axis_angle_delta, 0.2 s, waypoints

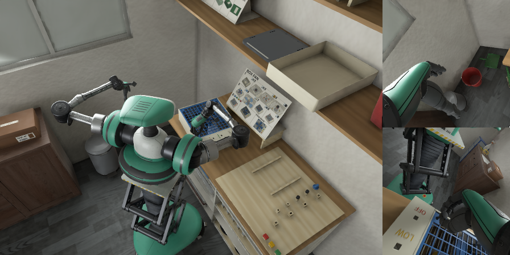R 398 -90 931, 1 0 -100, -76 65 -1, 11, tips 15 32 124, 24 58 125, 6 59 125, -10 43 55, -22 42 50. L 365 405 1095, 0 0 -100, -91 -42 0, 96, tips 15 12 123, 21 -106 124, 4 -106 125, -13 -107 122, -28 -104 102. Base. Camera -663 -551 2271, 60 29 -74, 43 -90 -1

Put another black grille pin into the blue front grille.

right position: 0.0 -0.1 -0.2; gripper: 0.0; thumb: 0.0 1.3 -0.4; index: -0.1 -0.6 -0.2; middle: 0.0 -0.7 -0.3; ring: 0.0 0.0 0.0; little: 0.1 -0.1 0.0
left position: 0.0 0.0 0.0
base: 0.0 0.0 0.0
